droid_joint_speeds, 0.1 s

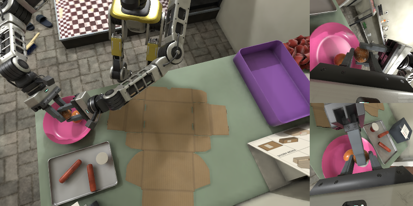R joints 69 39 -65 77 90 -56 -76, 616 -138 890, 42 57 -71, 83 7 55, 43. L joints 64 4 -62 52 105 -38 -1, 615 -132 892, 30 -89 -34, -45 -45 77, 42. Torso joints 329. Base. Camera 743 202 1498, -35 -1 -94, -15 99 4

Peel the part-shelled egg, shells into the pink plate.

[-0.01, 0.00, 0.01, -0.04, 0.03, -0.01, -0.06, 0.66, 0.00, 0.00, 0.00, 0.00, 0.00, 0.00, 0.00, 0.68, 0.000, 0.000, 0.000, 0.00]
